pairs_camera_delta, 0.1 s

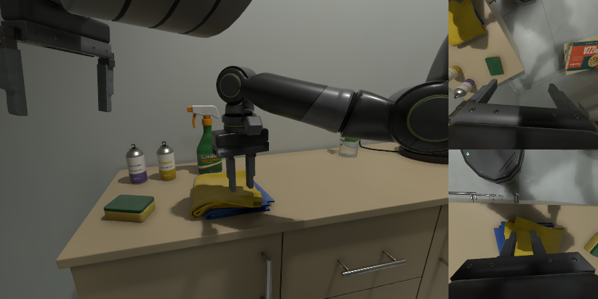R 37 75 484, 5 96 28, -95 13 -27, 30. L -225 -65 318, -11 96 25, -38 19 -91, 110. Camera 286, -4 -96 -29

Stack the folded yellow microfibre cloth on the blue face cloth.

R: position x=-1 y=+0 z=-1 rotation rx=+0.1 ry=+0.2 rz=+0.4 | L: position x=+0 y=+0 z=+0
